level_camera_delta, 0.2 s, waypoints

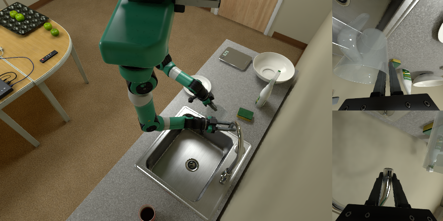R 352 1030 560, 99 10 -6, 6 0 100, 23. L 291 1107 730, 57 82 -2, -6 7 100, 7. Base. Camera 1261, 0 84 54, 100 0 0

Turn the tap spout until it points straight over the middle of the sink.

R491500502500497500495 L500500500500500500493 B500500500
